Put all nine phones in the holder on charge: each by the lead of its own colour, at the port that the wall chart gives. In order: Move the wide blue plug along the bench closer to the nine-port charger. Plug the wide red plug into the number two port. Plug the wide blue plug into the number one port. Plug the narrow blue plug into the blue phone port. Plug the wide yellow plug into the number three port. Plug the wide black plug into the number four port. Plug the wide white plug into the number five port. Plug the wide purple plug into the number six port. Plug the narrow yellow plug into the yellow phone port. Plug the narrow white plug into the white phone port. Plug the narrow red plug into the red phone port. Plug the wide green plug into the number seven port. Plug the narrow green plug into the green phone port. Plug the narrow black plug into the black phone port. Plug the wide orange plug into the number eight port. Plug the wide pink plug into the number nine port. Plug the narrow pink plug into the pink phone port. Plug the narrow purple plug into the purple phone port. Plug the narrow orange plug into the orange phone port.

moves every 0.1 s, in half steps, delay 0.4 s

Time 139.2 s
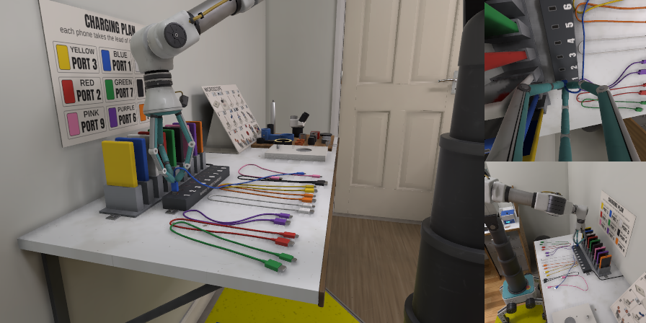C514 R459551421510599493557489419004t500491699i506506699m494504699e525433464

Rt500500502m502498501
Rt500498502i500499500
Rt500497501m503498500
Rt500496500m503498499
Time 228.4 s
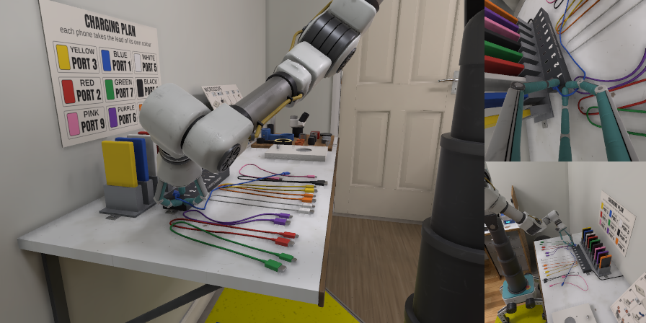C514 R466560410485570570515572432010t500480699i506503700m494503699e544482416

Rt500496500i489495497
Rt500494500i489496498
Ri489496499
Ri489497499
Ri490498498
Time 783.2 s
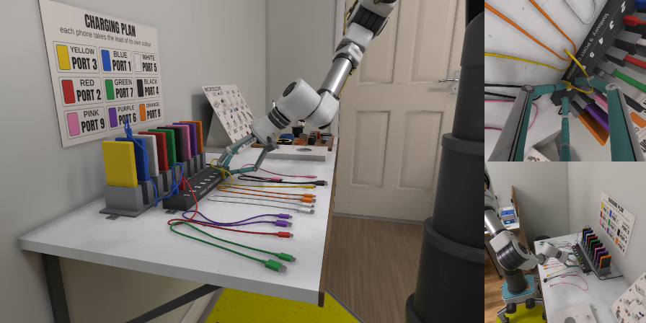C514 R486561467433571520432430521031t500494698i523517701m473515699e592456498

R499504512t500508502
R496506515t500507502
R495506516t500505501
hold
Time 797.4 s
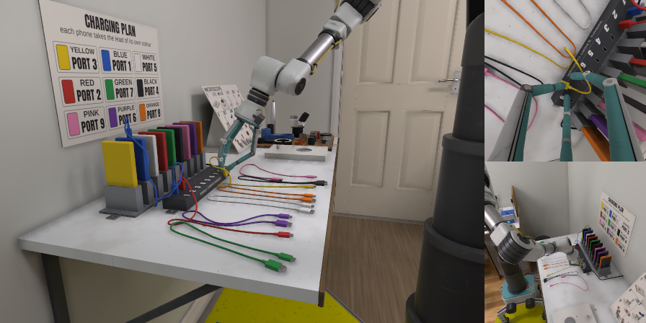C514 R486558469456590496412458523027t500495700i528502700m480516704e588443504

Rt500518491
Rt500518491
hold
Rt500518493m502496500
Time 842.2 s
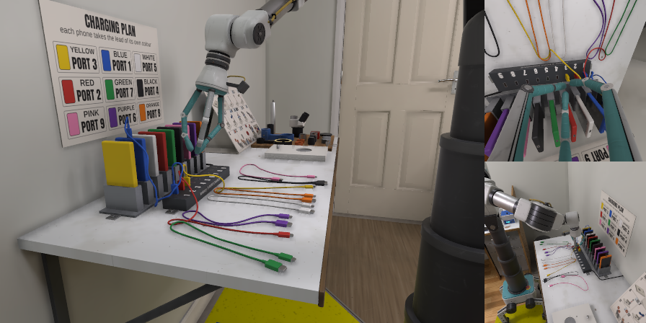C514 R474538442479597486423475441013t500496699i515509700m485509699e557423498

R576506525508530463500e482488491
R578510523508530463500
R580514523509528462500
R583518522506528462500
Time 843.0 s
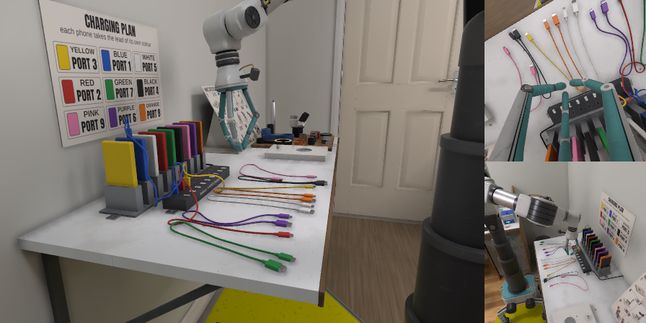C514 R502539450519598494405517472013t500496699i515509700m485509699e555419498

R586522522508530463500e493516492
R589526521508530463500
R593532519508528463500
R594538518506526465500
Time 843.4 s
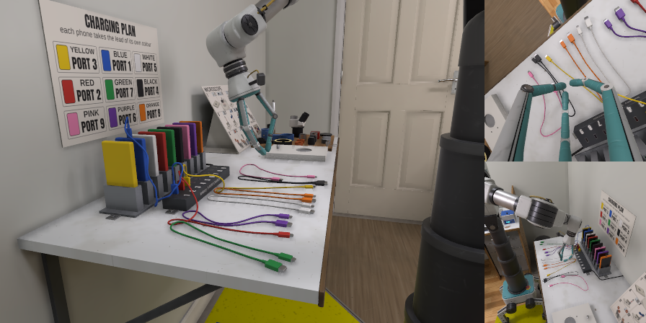C514 R518542454539592493408538491013t500496699i515509700m485509699e555421497

R590548513506524472500
R582556507505518476500
R577564500503514482500e501542488
R568566496502510487500e498540486
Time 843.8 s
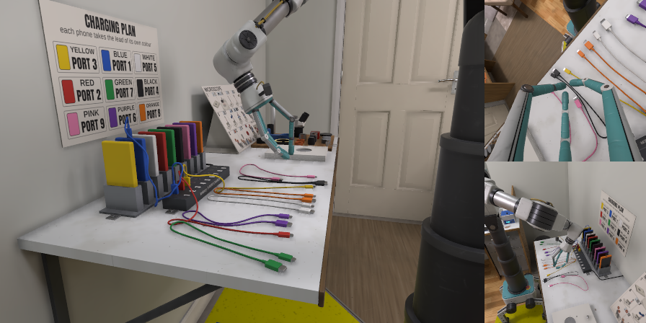C514 R534547457556582488418557508013t500496699i515509700m485509699e556426497

R548548496
hold
R508508499
hold
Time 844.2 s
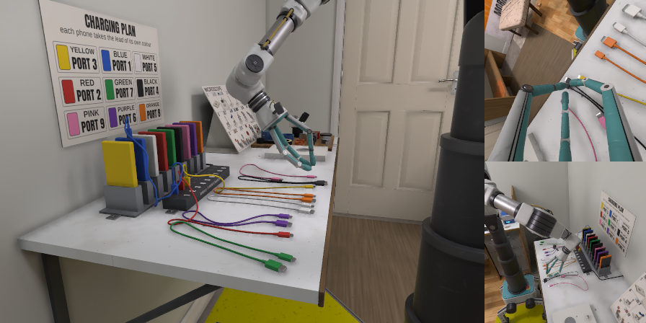C514 R548556457565575484427567517013t500496699i515509700m485509699e557433496

hold
R516506495500496500500
R533510490500492500500
R546516485500488500500
R548516483500488500500e510514500
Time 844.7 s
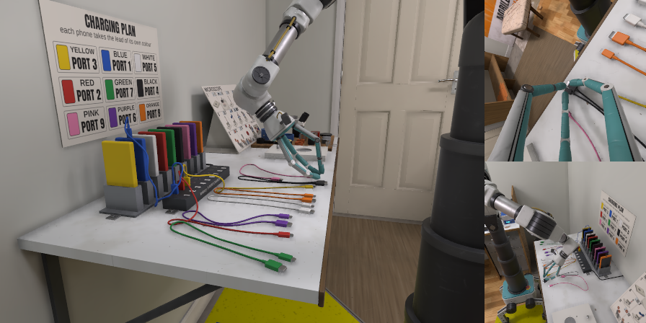C514 R551559456565574484428567518013t500496699i515509700m485509699e557435496

R540520487500490500500e516524499
R525522494e512526497
R508522499e505522494
R496516502
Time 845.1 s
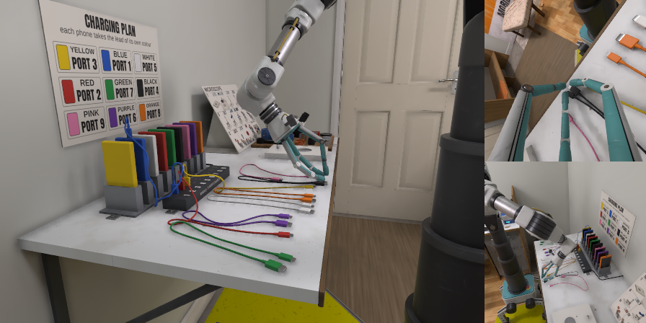C514 R556561455566574487428567515013t500496699i515509700m485509699e559436496

R490510500
R489504502
R488502503i501501500
R486502505m500503501
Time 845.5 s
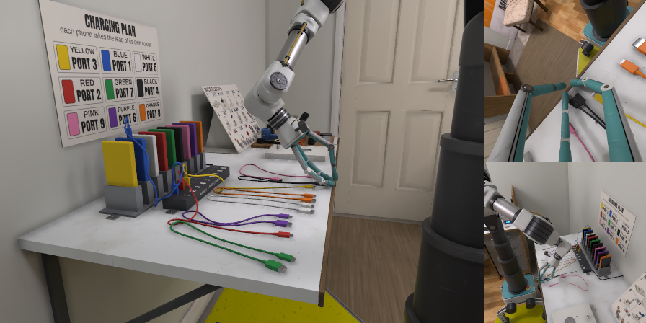C514 R560564454567574489427567512013t500496699i515509700m485509699e561439495

R488502506m500504501
R492502507i501501500m499505501
R494502508m499506501
R492504507m498506501
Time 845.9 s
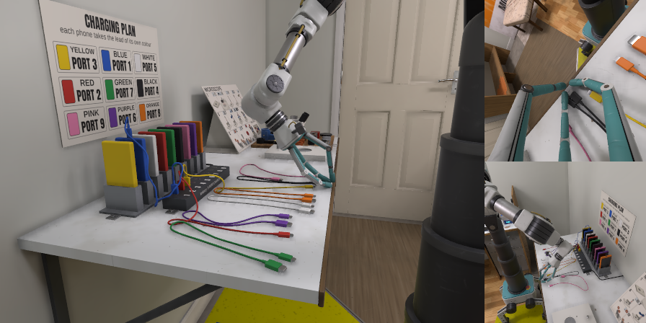C514 R558565454567574489427568512013t500496699i515508700m485508699e559440494

R491504506499498502500i499500500m497506501
R489504504m496506501
R489504504
R489504504m496506501
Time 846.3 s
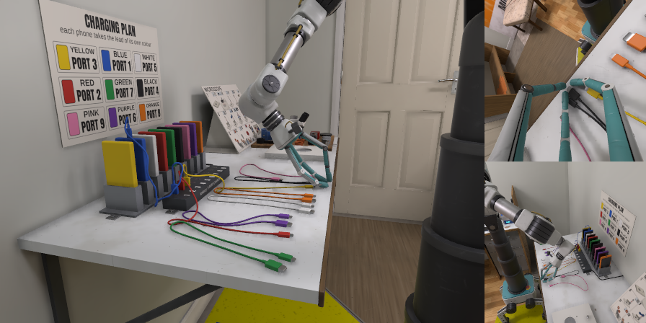C514 R556564455567574489427567512013t500496699i516509700m486509700e559440494

hold
R499502502500500500500m498506501
hold
Rm500506502
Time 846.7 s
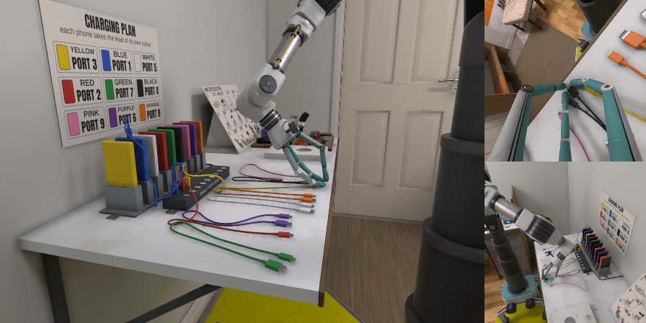C514 R554564456566574489427567511014t500496699i515509699m484509699e558440494

R502504501m501506502
Rm502505502
Rm502505501
Rm502505500
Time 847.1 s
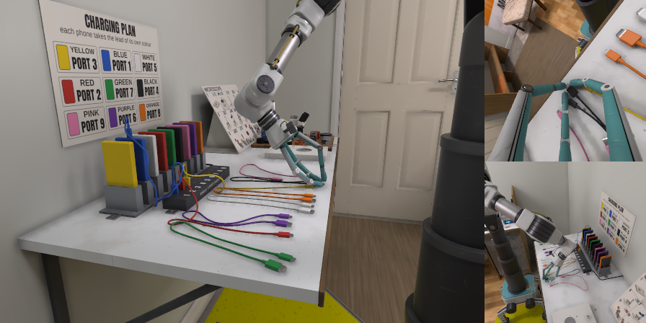C514 R553564456566574489427567512014t500496699i515509699m484509699e558440493

Rm501506499
Rm500506498
Rm499506498
Ri501500500m497505499
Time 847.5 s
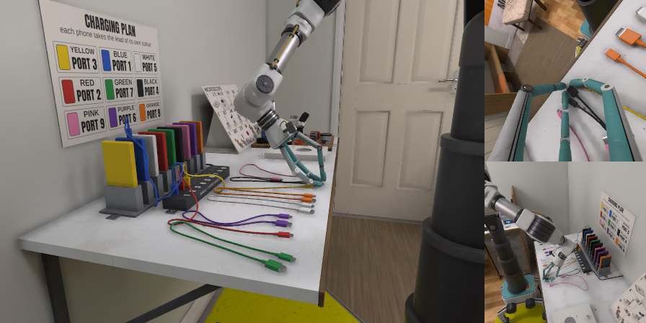C514 R553564456566574489427567512013t500496699i515509699m486509700e558440493

Rm496503501
Rm495500504
Rm497497504
Rm499495504
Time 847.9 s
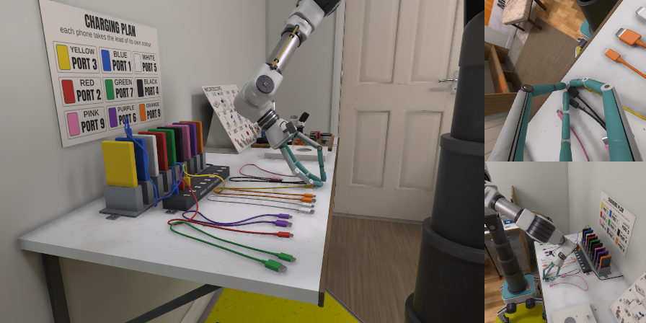C514 R553565456566574489427567512014t500496699i515509699m486511697e558440493

Rm500497503
R504502501500502500500m502500501
R500502500500510500500i499501500m503504498
R497502500500518500500m502509497
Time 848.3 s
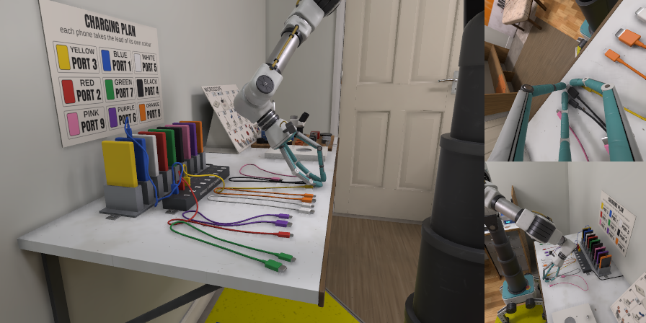C514 R553565456566574489427567512014t500496699i516509699m483507701e558440493

R492502501500518500500m498512497
R488502503i500501501m496511497
R485502504m495508499
R485504506i501500500m494504501
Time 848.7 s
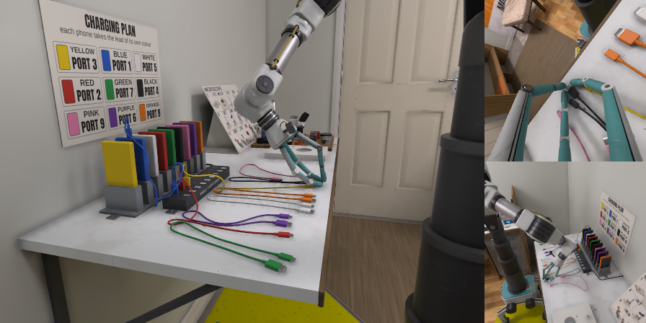C514 R552564455566574485428567516012t500496699i515509699m487509699e558440494

R485504506m496499504
R487506508i502500499m502492503
R491504506m506490503
Ri501501500m507491502
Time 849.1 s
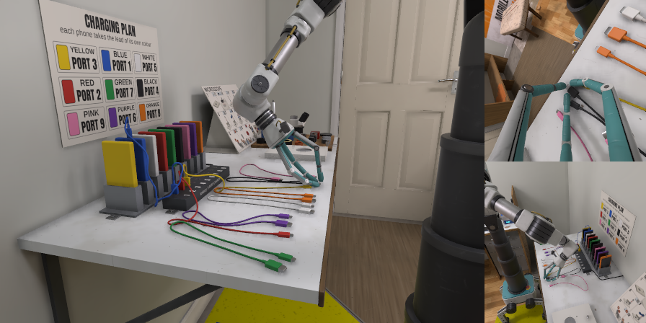C514 R550564456565574483428567519015t500496699i515509700m484513696e558441494

Ri500503501m502500501
Ri499505502m498505500
Ri498506502m497507499
Ri492501501m503501499
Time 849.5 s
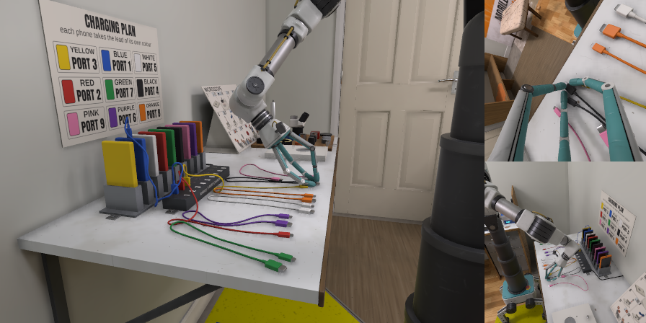C514 R548565457565574483428567518010t500496699i516507699m488502701e557441493

Ri487499501m507499499
Ri485498499m510497498
Ri483496497m514497497
R504504501i482497494m517497495
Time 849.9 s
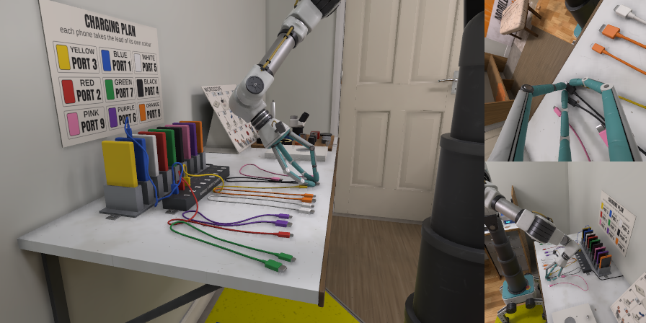C514 R548565457565574483428567518011t500496699i514508700m487507700e557441493

Ri485498494m521497494
Ri488501495m524497492
Ri490503495m526498491
Ri490504495m525500491
Ri487504494m524500491
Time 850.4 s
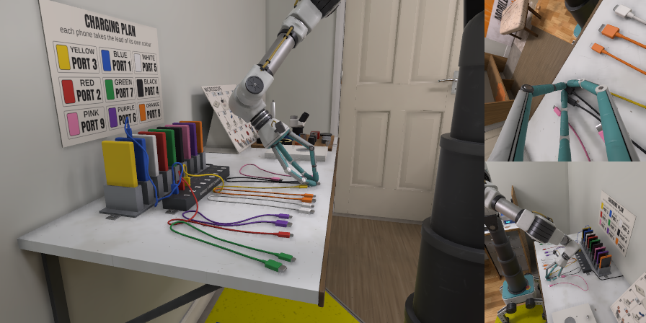C514 R548565457565574483428567518007t500496699i510505702m486505701e557441493

hold
hold
hold
hold
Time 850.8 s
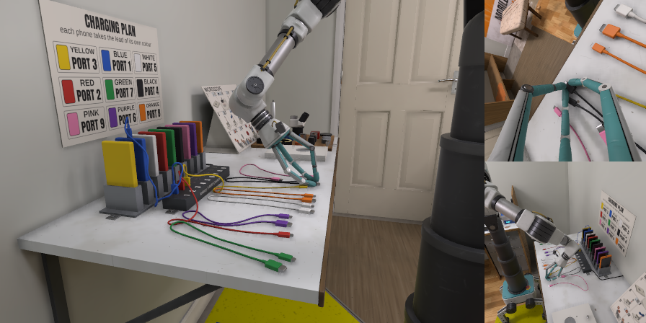C514 R548565457565574483428567518008t500496699i516507700m492506699e557441493

R506500499
R508498499
R512498497
R516498495
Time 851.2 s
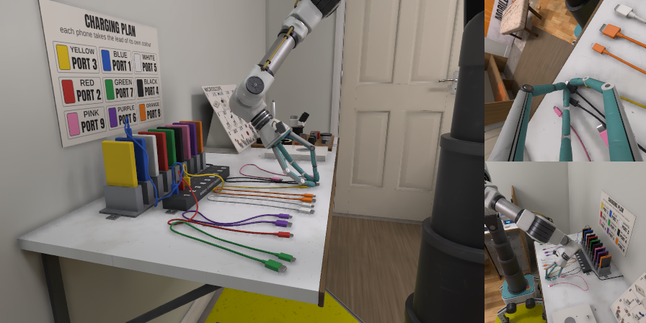C514 R548565457565574483428567518009t500496699i517508699m494507699e557441493

R519500494
R521502496
R521502496e502498501
R522504494e500496500
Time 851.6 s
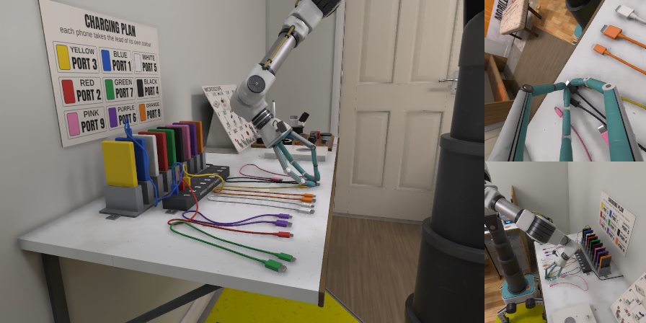C514 R549564456565574483428567518010t500496699i518511700m494507699e558440494

R518506496
R515508496
hold
hold
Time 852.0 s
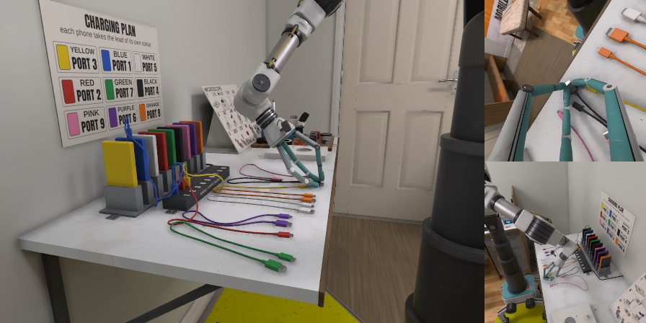C514 R552564455565574483428567518010t500496699i518513700m495507698e560440495

hold
hold
hold
Ri500498500m490506500
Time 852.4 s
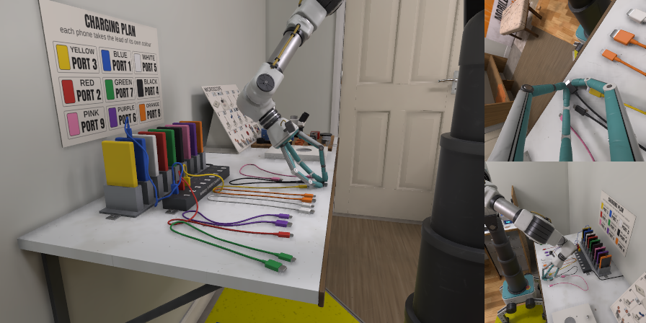C514 R554564455565574483428567518009t500496699i517511699m495506698e560439495

Rm489506499
Rm490506498
Rm494503500
hold
Rm500501504
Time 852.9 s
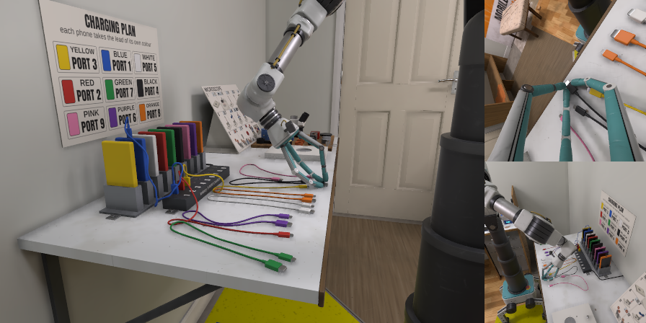C514 R554564455565574483428567518014t500496699i517509699m488510698e560440495

Ri500499501m505499504
Ri500499500m509498503
Rm509500501
R503504500m506502499
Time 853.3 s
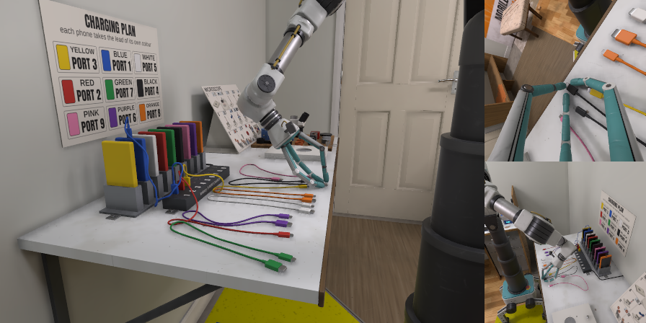C514 R554564455565574483428567518016t500496699i517509699m484511698e560440495

Rm501505497
Rm494509497
Ri499499500m493508497
Rm490507498
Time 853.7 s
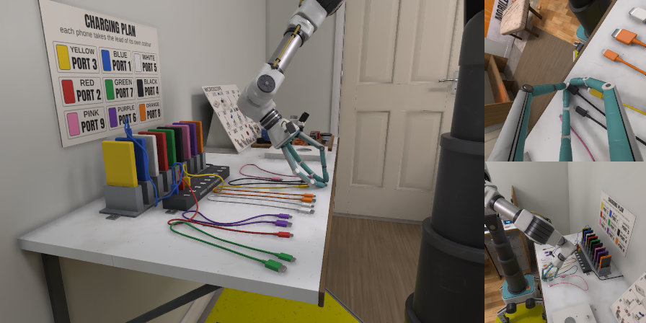C514 R554565455565574483428567518011t500496699i519508699m492508700e560440495

Rm489504501
Rm490501504
R502498501t500486501i498502500m500494506
R503488502
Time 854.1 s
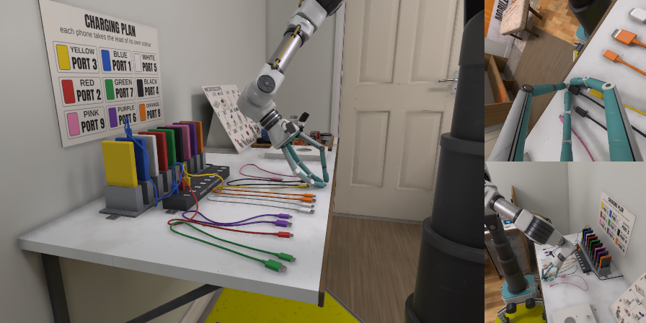C514 R554565454565574483428567518015t500496699i518508699m487514695e560440495

R500482500500496500500m504496503
R490480497500486500500m502499500
R479484494500476500500m501501499
R472490491500466500500
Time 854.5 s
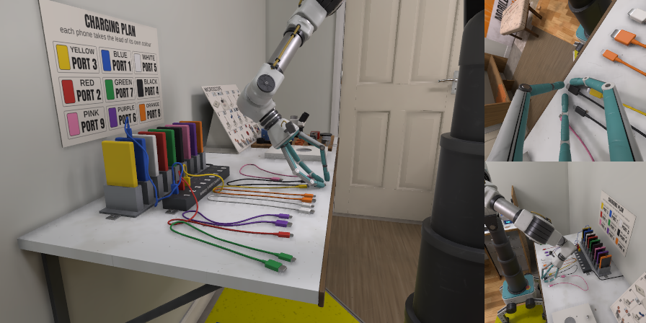C514 R554563455565574483428567518024t500483700i516509699m483509701e560439495

R473494492500470500500
R485498494500480500500
hold
R502502501
